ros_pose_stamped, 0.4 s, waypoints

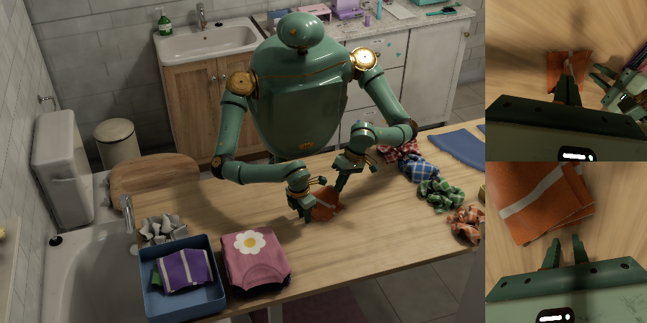R 524 -145 14, -1 15 -99, 96 29 3, 24. L 493 -10 82, 8 -39 -92, 30 -87 40, 2. Base. Camera 1690 -587 1243, -77 16 -62, 26 96 -7
right_pose: {position: {x: 0.5238, y: -0.1446, z: 0.0139}, orientation: {x: -0.592, y: -0.802, z: -0.057, w: 0.047}}
right_gripper: {position: 0.0238}
left_pose: {position: {x: 0.4929, y: -0.0099, z: 0.0818}, orientation: {x: 0.966, y: 0.155, z: 0.008, w: 0.205}}
left_gripper: {position: 0.0022}
base: {forward: 0.0000, left: 0.0000, turn_left: 0.000}

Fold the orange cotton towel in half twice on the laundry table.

right_pose: {position: {x: 0.5239, y: -0.1454, z: 0.0121}, orientation: {x: -0.592, y: -0.803, z: -0.056, w: 0.046}}
right_gripper: {position: 0.0239}
left_pose: {position: {x: 0.4693, y: -0.0133, z: 0.0995}, orientation: {x: 0.964, y: 0.099, z: 0.092, w: 0.228}}
left_gripper: {position: 0.0041}
base: {forward: 0.0002, left: 0.0000, turn_left: 0.000}
